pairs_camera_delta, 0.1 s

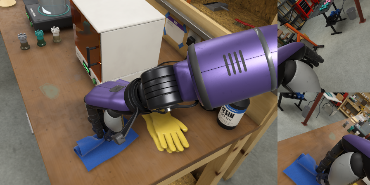R -109 130 793, -10 69 71, -74 -53 41, 0, tips 27 67 216, 37 93 221, 7 90 218, -22 94 214, -49 97 192. L -460 538 179, -8 71 70, 96 24 -13, 168, tips 26 19 216, 37 -182 218, 7 -183 219, -22 -184 213, -49 -181 180. Camera 1582, 8 -71 -70

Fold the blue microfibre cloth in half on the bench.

R: position x=+0 y=+0 z=+0 grip=+51 thumb thumb_x=-1 thumb_y=-29 thumb_z=+1 index index_x=+0 index_y=+30 index_z=-1 middle middle_x=+0 middle_y=+31 middle_z=+1 ring ring_x=+1 ring_y=+30 ring_z=+0 little little_x=+1 little_y=+29 little_z=+0 | L: position x=+0 y=+0 z=+0
